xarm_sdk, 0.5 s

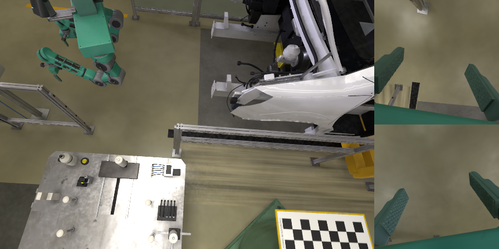R 271 -298 227, 2 2 -100, 98 -19 2, 104. L 398 -3 228, 5 -8 -100, -41 -91 5, 104. Base. Camera -165 1204 1562, -19 -33 -92, -94 32 8
right.set_servo_cartesian([271.0, -298.0, 227.5, 178.9, -1.1, 79.3])
right.set_gripper_position(850)
left.set_servo_cartesian([397.9, -2.8, 228.0, 177.1, -4.5, -24.3])
left.set_gripper_position(850)
base.move(0.0, 0.0, 0.0)

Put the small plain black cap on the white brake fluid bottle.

right.set_servo_cartesian([270.5, -258.0, 230.3, 177.8, -2.8, 85.8])
right.set_gripper_position(531)
left.set_servo_cartesian([406.2, 56.6, 238.1, 180.5, -4.5, -15.1])
left.set_gripper_position(523)
base.move(0.1, 0.0, 0.0)
